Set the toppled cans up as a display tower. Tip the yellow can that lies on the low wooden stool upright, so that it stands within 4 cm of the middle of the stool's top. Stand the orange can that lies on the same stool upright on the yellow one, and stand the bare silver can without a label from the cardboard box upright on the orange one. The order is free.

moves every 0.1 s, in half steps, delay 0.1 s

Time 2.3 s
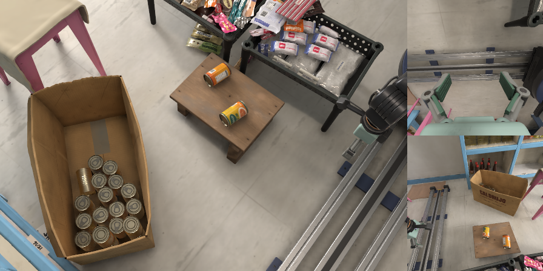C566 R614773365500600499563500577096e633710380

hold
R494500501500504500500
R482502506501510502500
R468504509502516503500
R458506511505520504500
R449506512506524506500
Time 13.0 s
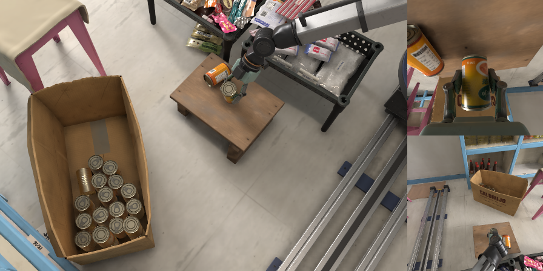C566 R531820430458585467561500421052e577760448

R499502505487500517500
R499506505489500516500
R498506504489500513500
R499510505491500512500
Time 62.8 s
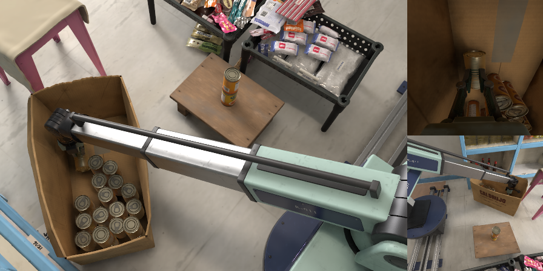C566 R400852387499600497596501528015e421784379

R508494505476498507538
R505494504477498509500
R502496503481500507500
R502498503486500504500
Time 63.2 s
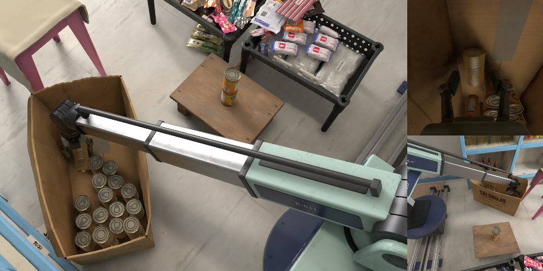C566 R402851388496599485596508528065e424783386

hold
hold
R500498500498500501500
hold
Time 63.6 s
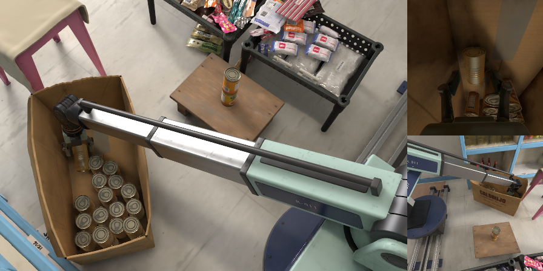C566 R402851388494598479595512528065e425784389

hold
R500502500
R502506499
R501510497
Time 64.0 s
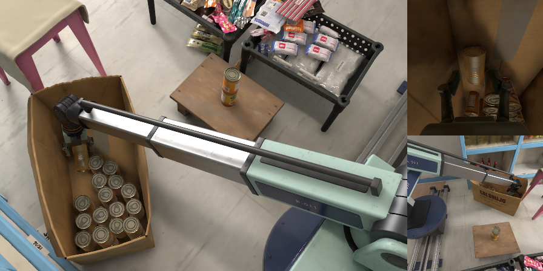C566 R402851388493598479595512528065e425784389

R501514497
R501516497
R501516497
R499516498
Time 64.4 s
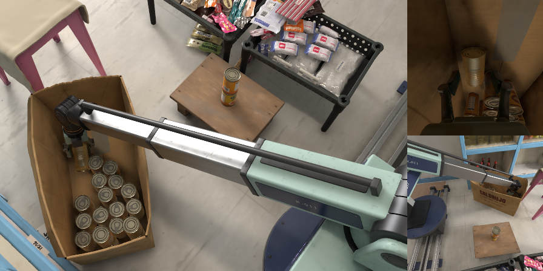C566 R402853388494598479595512528065e425785389

R498516497
R498516497
R499514494
R499514494
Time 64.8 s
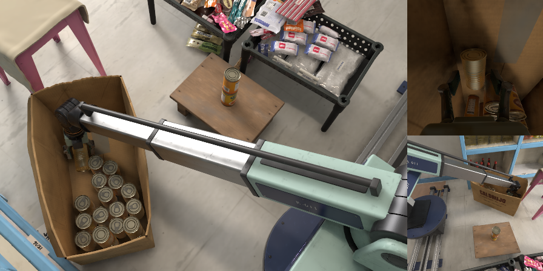C566 R402856387493598479595512528065e425788388

R500514496
R499514498
R499514498
R499514498
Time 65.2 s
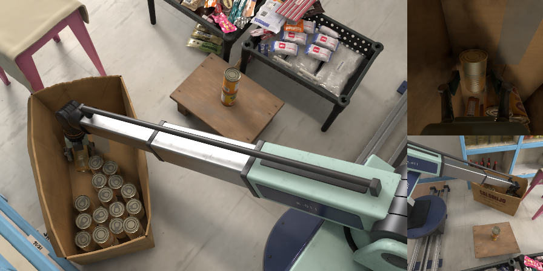C566 R402858387494598479595512528065e425790388

R498514497
R498514497
R498514497
R499514498
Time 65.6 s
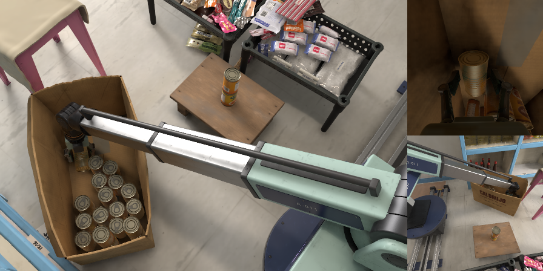C566 R401860386494598479595512528065e424792388

R499514498
R499514498
hold
R502506499
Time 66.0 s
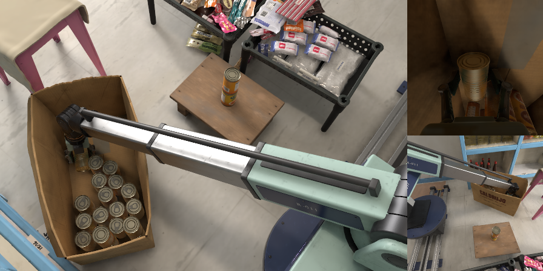C566 R401863386493598479595512528065e424795387

hold
R502502499
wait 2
R500500500500500500460
R500500500500500500460
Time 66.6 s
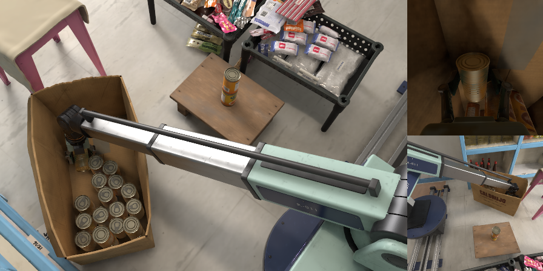C566 R401863386493598479595512528065e424795387

R500500500500500500460
R500500500500500500460
R500500500500500500490
R500500500500500500490
R500500500500500500490
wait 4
R498496501
R497488502
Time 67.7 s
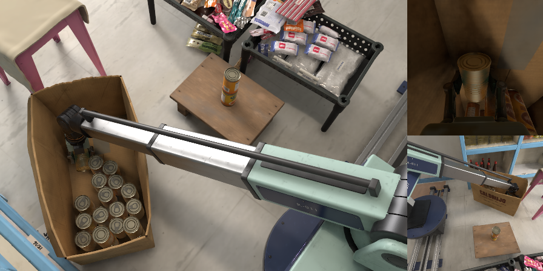C566 R401863386494598479595512528051e424795387

R495478503
R491468505
R491458508
R490448511502500499500
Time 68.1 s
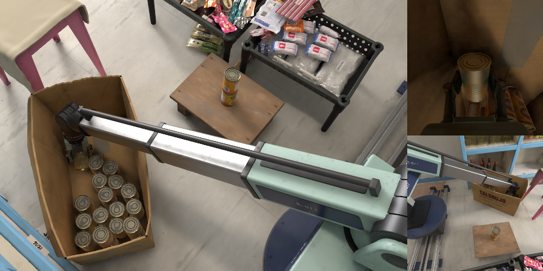C566 R400860386494598479595512528051e423793387

R495438512
R499430510
R501418509502500499500
R501406506503500498500
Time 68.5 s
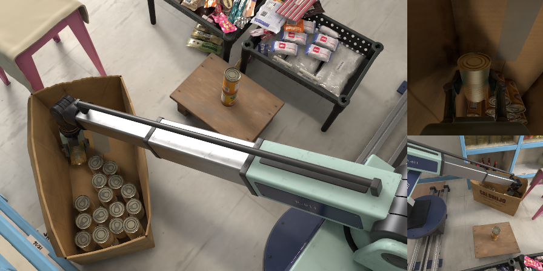C566 R400849388494598480595512528051e422784389

R506398503
R513390502503500498500
R521386497505500497500
R526384496505500497500
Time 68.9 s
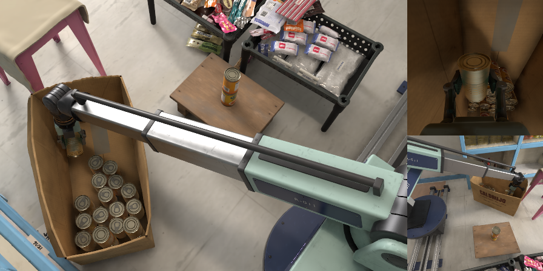C566 R401832389495598482596510528051e423769388

R532382491507500496500
R533378490507500496500
R535378489507500496500
R535380493508500498500
